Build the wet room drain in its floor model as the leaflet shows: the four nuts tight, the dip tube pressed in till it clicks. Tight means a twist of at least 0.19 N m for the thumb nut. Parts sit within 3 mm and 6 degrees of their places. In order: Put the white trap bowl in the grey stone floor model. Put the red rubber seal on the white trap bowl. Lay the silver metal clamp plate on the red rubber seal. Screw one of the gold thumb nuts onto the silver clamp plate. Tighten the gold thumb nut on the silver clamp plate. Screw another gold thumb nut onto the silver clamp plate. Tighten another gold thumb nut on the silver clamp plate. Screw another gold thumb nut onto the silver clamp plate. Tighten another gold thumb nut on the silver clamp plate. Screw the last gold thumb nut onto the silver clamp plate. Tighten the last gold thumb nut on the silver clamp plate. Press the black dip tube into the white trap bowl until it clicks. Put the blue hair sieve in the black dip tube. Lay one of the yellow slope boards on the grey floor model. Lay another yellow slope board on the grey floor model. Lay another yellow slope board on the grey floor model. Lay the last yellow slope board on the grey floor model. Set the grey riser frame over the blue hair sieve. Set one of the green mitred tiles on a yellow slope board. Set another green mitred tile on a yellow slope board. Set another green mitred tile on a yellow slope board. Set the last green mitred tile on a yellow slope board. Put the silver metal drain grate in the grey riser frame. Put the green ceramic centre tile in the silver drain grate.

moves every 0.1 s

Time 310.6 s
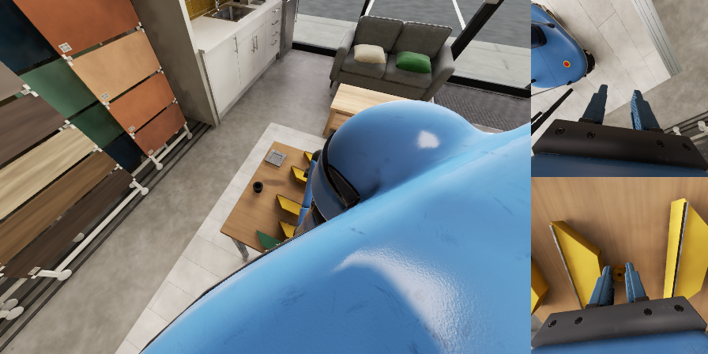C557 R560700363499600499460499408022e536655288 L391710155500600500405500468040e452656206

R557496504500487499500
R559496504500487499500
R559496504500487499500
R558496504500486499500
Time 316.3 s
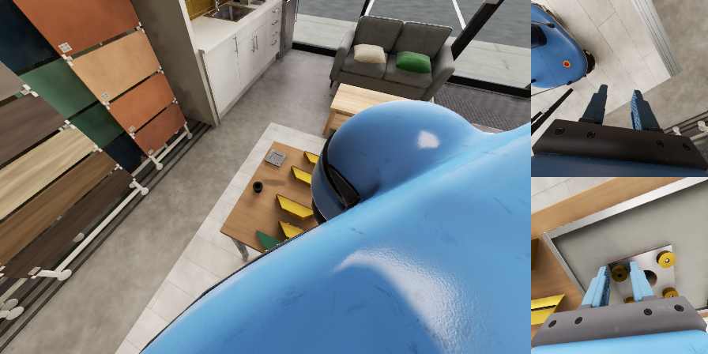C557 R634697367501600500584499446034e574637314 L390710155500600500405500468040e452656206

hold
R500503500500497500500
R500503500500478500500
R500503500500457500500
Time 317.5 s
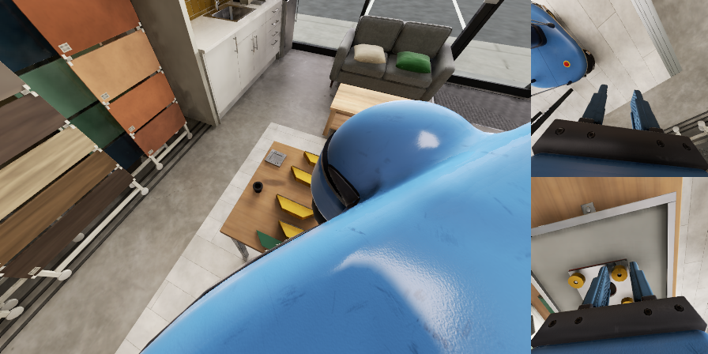C557 R634697367500600501545499589034e574637314 L390710155500600500405500468040e452656206

R500504500499446500500
R500504500499446500500
R500504500500447500500
R500504500500447500500
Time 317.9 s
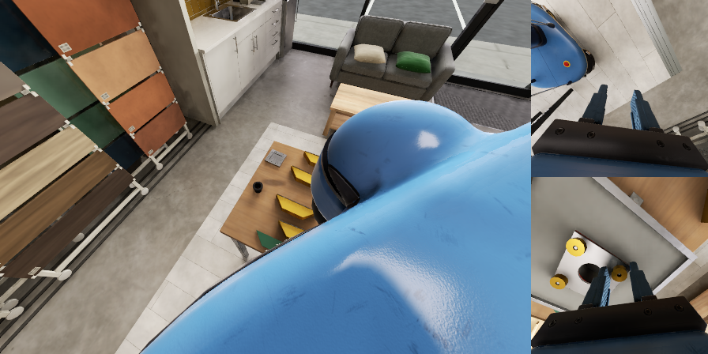C557 R634697367500600500456500590034e574637314 L390710155500600500405500468040e452656206

R500503500500446500500
R500503500500446500500
R500504500500447500500
R500504500500447500500
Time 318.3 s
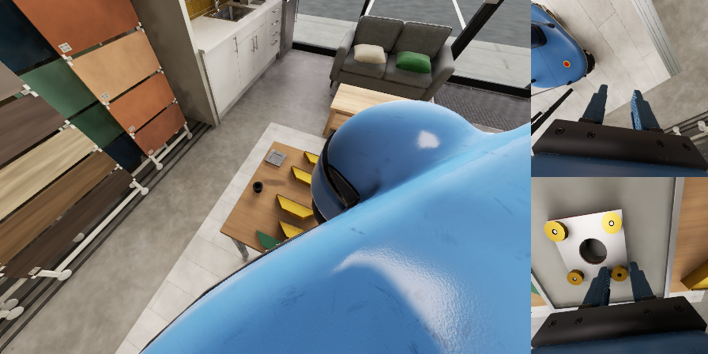C557 R634697367500600500404500529034e574637314 L390710155500600500405500468040e452656206

R500504500500447500500
R500504500500447499500
R500504500500446499500
R500504499499447500500
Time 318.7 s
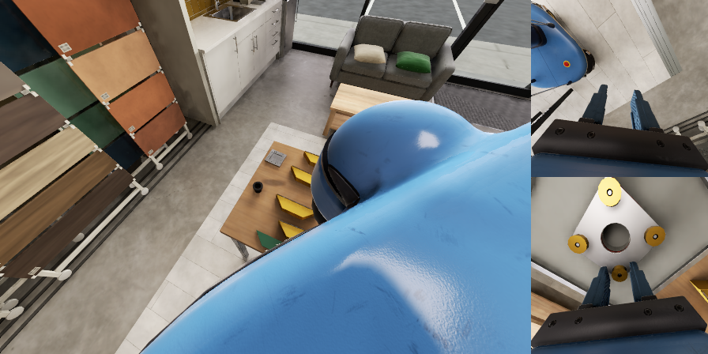C557 R634697367500600500414500449034e574637313 L390710155500600500405500468040e452656206

R500503500499447500500
R500503500500446500500
R500504500500446500500
R500504500500447500500
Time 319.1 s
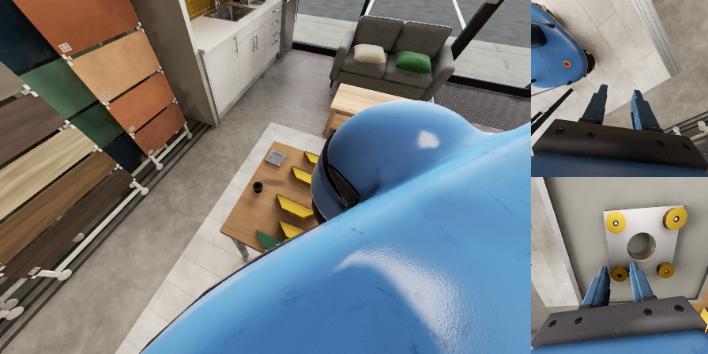C557 R634697367500600500479500402034e574637314 L390710155500600500405500468040e452656206

R500504500500447500500
R500504500500450500500
R500504500500469500500
hold
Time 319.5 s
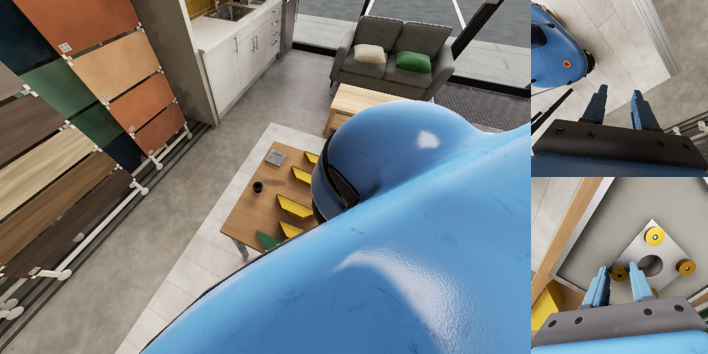C557 R634697367501600500544500410034e574637314 L390710155500600500405500468040e452656206

R500504500500499500500
R500504500500500500466
hold
hold
hold
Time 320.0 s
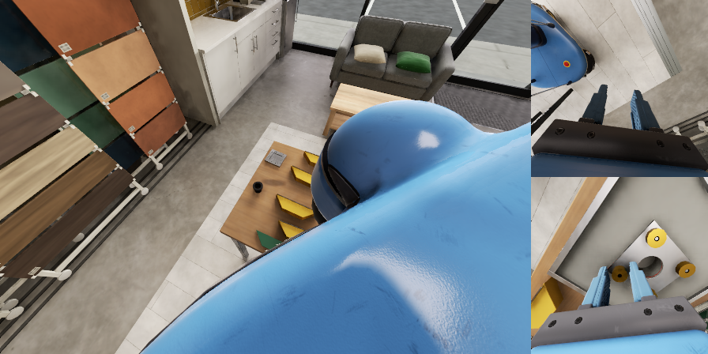C557 R634697367501600500545500411031e574637314 L390710155500600500405500468040e452656206

hold
hold
hold
hold
R500503500500523500500
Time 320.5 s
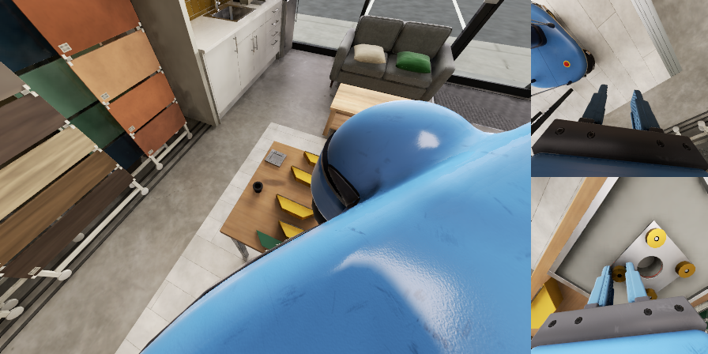C557 R634697367501600500545500411024e574637314 L390710155500600500405500468040e452656206

R500503500500546500500
R500503500500553500500
R500504500500553500500
R500503500500553500500
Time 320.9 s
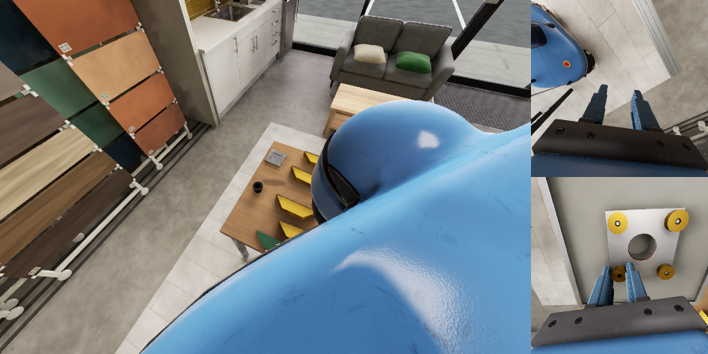C557 R634697367500600499462500408024e574637314 L390710155500600500405500468040e452656206

R500503500500553500500
R500503500500553500500
R500503500501554500500
R500503501501554500500
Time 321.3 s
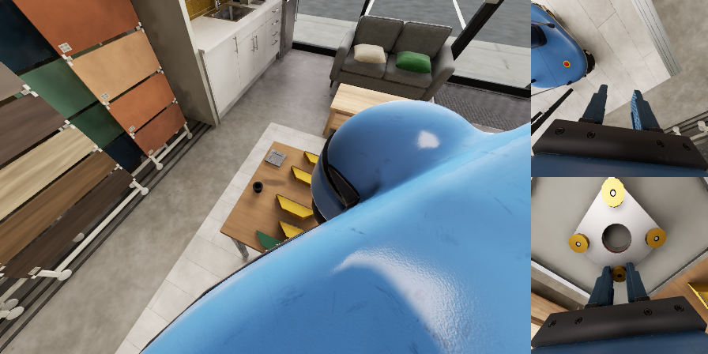C557 R634697367500600500410500455024e574637314 L390710155500600500405500468040e452656206

R500503501500553500500
R500503501500553500500
R500503501500554500500
R500503501500554500500
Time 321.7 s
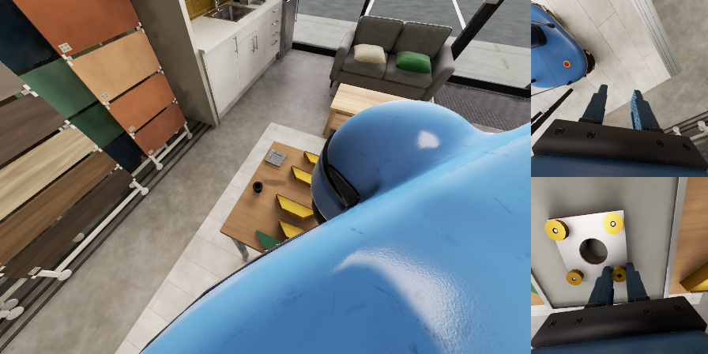C557 R634697367500600500411500545024e574637314 L390710155500600500405500468040e452656206

R500503501500553500500
R500503501500553500500
R500503500500553499500
R500503500501553499500
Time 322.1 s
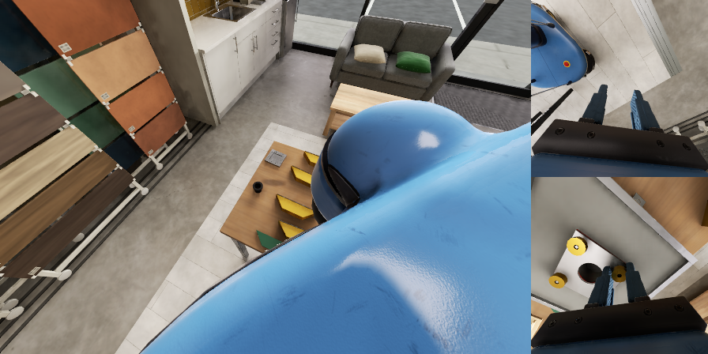C557 R634697367500600500462500593024e574637314 L390710155500600500405500468040e452656206

R501503500501553500500
R501503500500554500500
R501503500500554500500
R500503500500553500500
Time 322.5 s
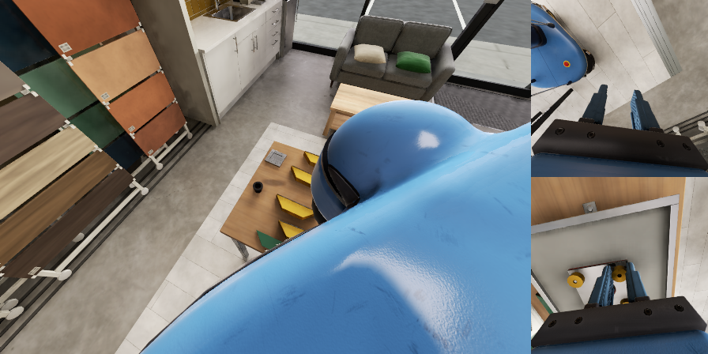C557 R634697367500600500551500586023e574637314 L390710155500600500405500468040e452656206

R500503500500553500500
R500503500501553500500
R500503500500554500500
R500503500500554500500
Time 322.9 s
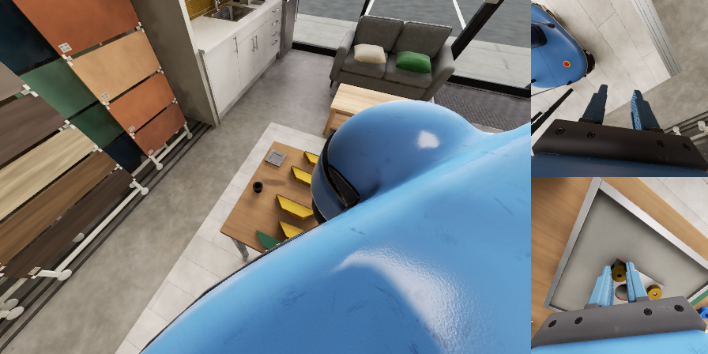C557 R634697367500600500595500531023e574637314 L390710155500600500405500468040e452656206

R500503500500553499500
R500503500500553500500
R500503500500550500515
R500503500500531500510
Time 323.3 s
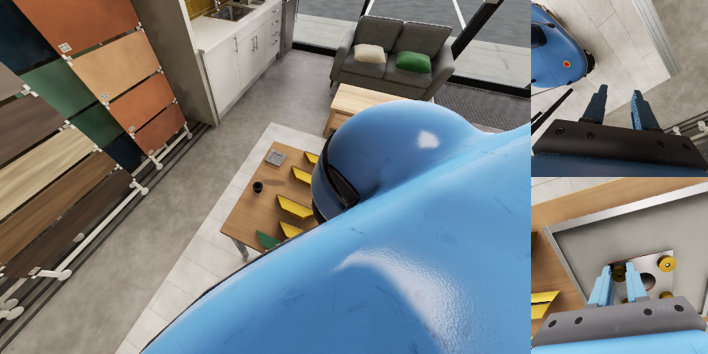C557 R634697367500600500588500453023e574637314 L390710155500600500405500468040e452656206

hold
hold
hold
hold
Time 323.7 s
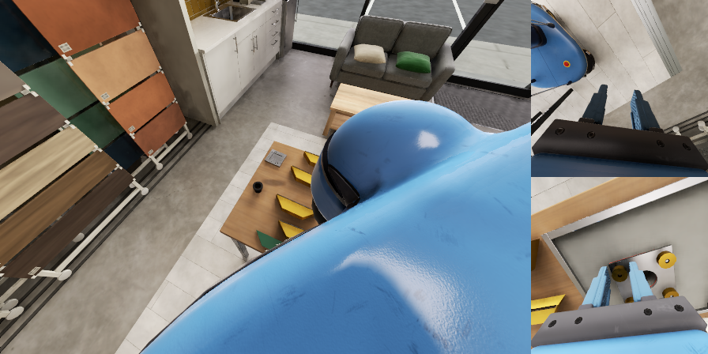C557 R634697367500600500584500445033e574636314 L390710155500600500405500468040e452656206

R500505499500496500500
R500504499500477500500
R500504500500457500500
R500504500500449500500
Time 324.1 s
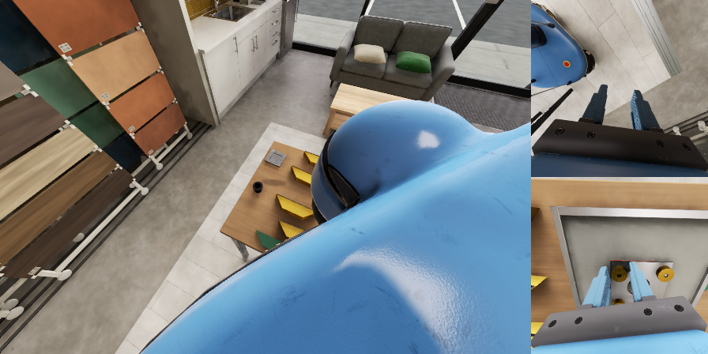C557 R634697367500600500599500487033e574637314 L390710155500600500405500468040e452656206

R500504500500447500500
R500504500500446500500
R500504500500447500500
R500503500500447500500
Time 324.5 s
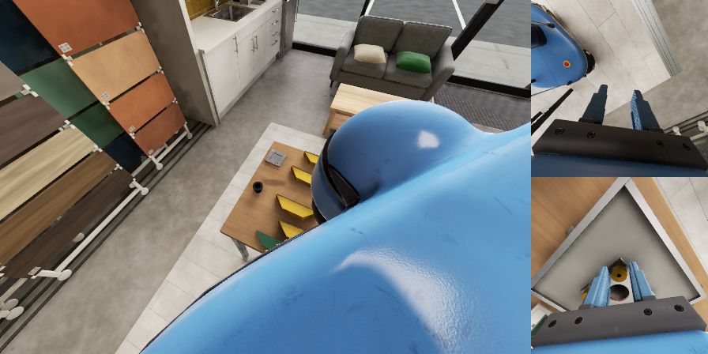C557 R634697367500600500577500563033e574637314 L390710155500600500405500468040e452656206

R500503500500446500500
R500504500500446500500
R500504500500447500500
R500504500500447500500
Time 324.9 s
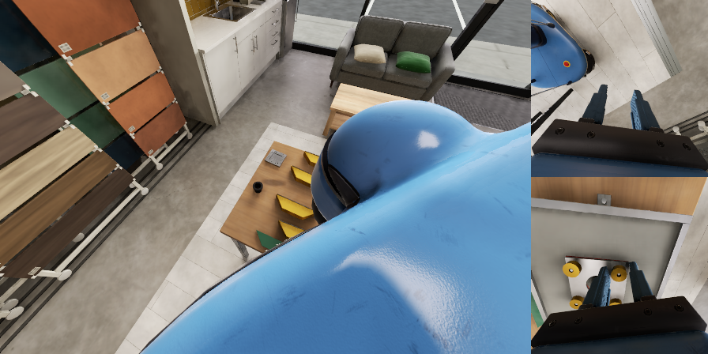C557 R634697367500600501516499599033e574637314 L390710155500600500405500468040e452656206

R500504500500447500500
R500504499500447500500
R500503500500446500500
R500503500499446500500
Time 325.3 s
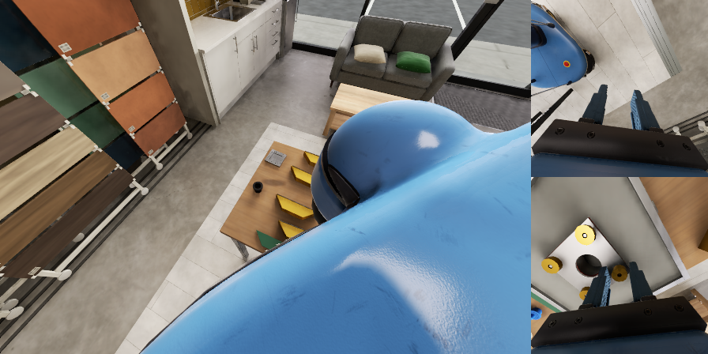C557 R634697367500600500438499579033e574637314 L390710155500600500405500468040e452656206

R500503500499447499500
R500504500500447500500
R500504500500447500500
R500504500500446500500
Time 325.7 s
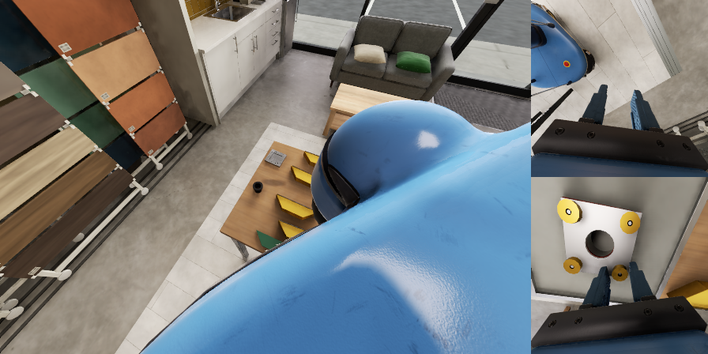C557 R634697367500600500400500498033e574637314 L390710155500600500405500468040e452656206

R499504500500446500500
R500503500500447500500
R500504500500447500500
R500504500500447500500
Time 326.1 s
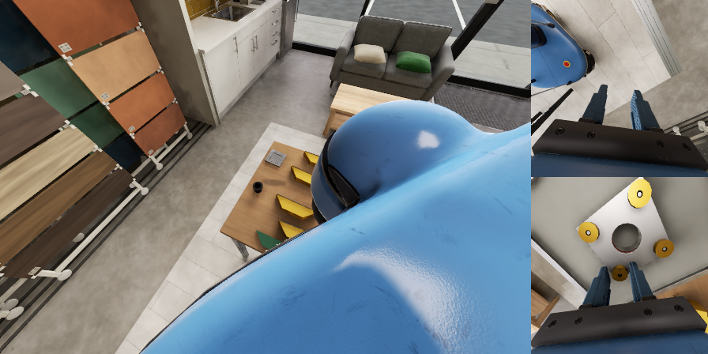C557 R634697367500600500426500433033e574637314 L390710155500600500405500468040e452656206

R500504500500447500500
R500504500500447499500
R500504500500446499500
R500504500500447500500
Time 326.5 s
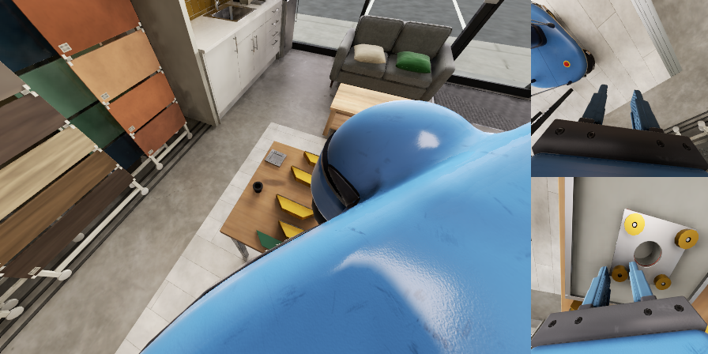C557 R634697367501600500509500400033e574637314 L390710155500600500405500468040e452656206

R500503500500451500500
R500503499500469500500
hold
R500504500
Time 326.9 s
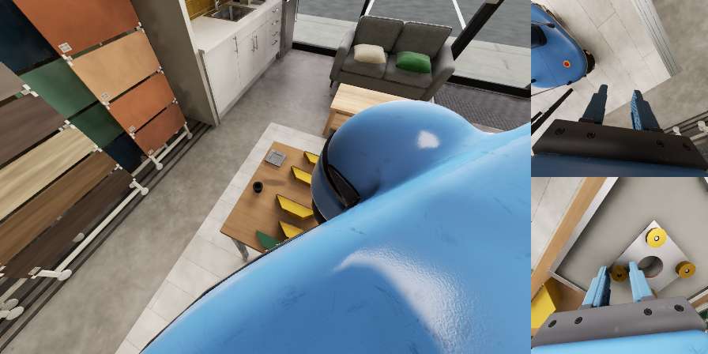C557 R634697367501600500545500411033e574637314 L390710155500600500405500468040e452656206

R500504500500500500466
hold
hold
hold
hold
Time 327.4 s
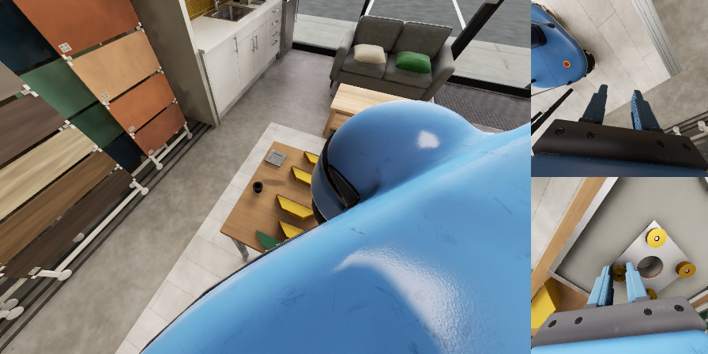C557 R634697367501600500545500411024e574637314 L390710155500600500405500468040e452656206

hold
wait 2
R500503500500523500500
R500503500500546500500
R500503500500553500500
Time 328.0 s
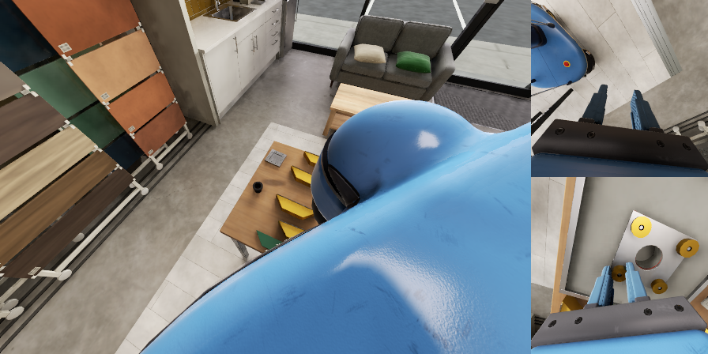C557 R634697367501600500502500400024e574637313 L390710155500600500405500468040e452656206

R500503500500553500500
R500503500500553500500
R500503500500553500500
R500503500500553500500
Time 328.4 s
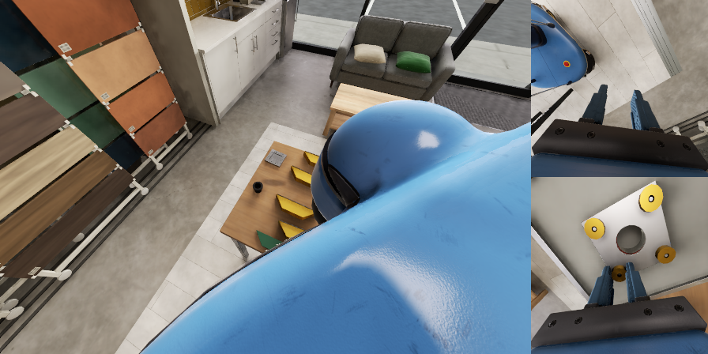C557 R634697367500600499429500430024e574637314 L390710155500600500405500468040e452656206

R500503500500554500500
R500503500500554500500
R500503500501553500500
R500503500501553500500
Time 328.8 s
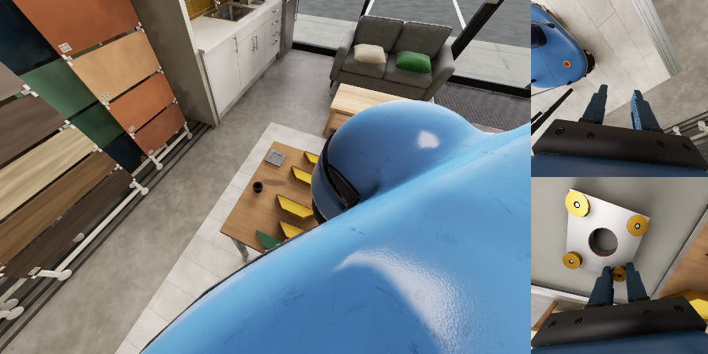C557 R634697367500600500400500505024e574637314 L390710155500600500405500468040e452656206

R500503500500553500500
R500503500500553500500
R500503500500554500500
R500503500500554500500
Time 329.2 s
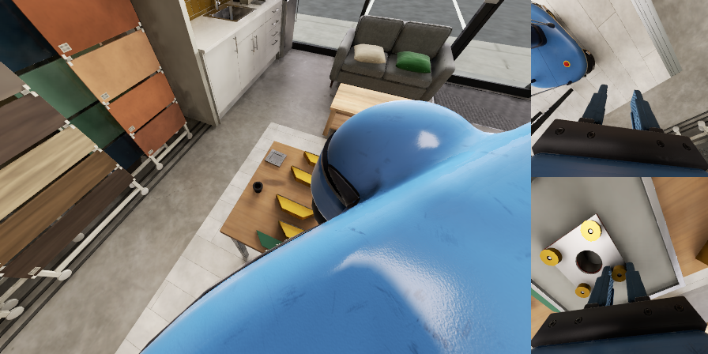C557 R634697367500600500436500577024e574637314 L390710155500600500405500468040e452656206

R500503500500553500500
R500503500500553500500
R500503500500554500500
R500503500500554500500
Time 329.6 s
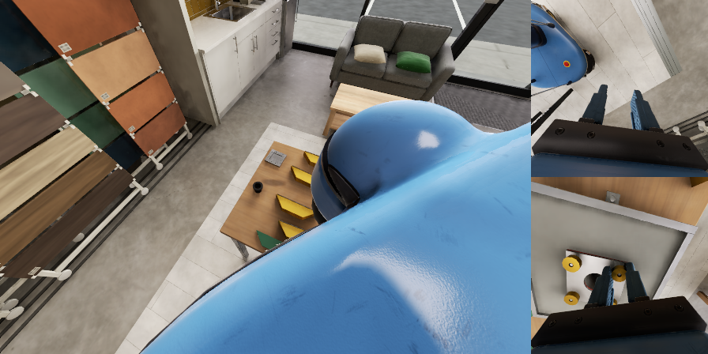C557 R634697367500600500513500599024e574637314 L390710155500600500405500468040e452656206

R500503500500553500500
R500503500501553500500
R500503500501553500500
R500503500500553500500
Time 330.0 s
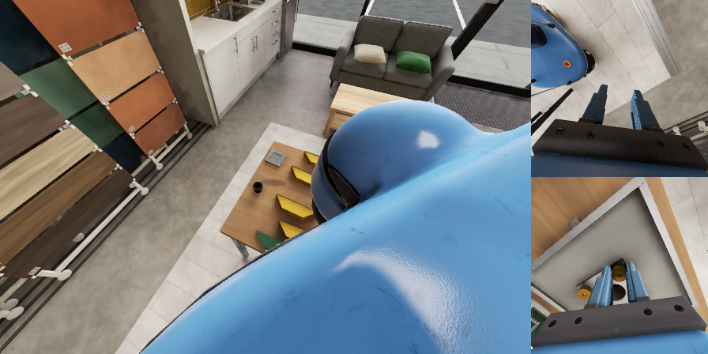C557 R634697367500600501581500559024e574637314 L390710155500600500405500468040e452656206

R500503500500554500500
R500503500500554500500
R500503500500553500500
R500503500500553500500
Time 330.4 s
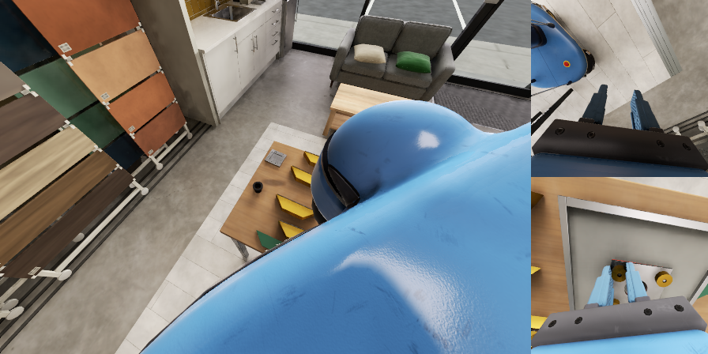C557 R634697367500600500598500480024e574637314 L390710155500600500405500468040e452656206

R500503500500550500515
R500503500500531500510
hold
hold
